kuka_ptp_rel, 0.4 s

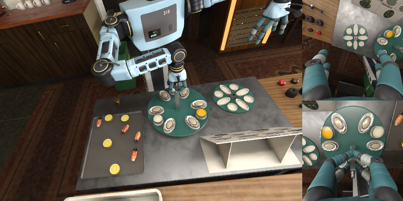R joints 77 31 -83 113 -101 95 11, 391 -55 247, 0 0 -100, -33 -94 0, 0, tips 18 -3 129, 19 6 130, -19 11 131, -19 -10 131. L joints 110 68 -88 98 -80 109 -58, 451 355 427, 0 0 -100, 0 -100 0, 112, tips 19 66 131, 19 -66 131, -19 -66 131, -19 66 131. Torso joints 812. Base. Camera 864 -310 824, -63 14 -77, 39 91 -15

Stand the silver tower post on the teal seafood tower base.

R: PTP_REL {A1 -0.34, A2 0.15, A3 -0.30, A4 0.06, A5 -0.44, A6 -0.35, A7 -0.06}
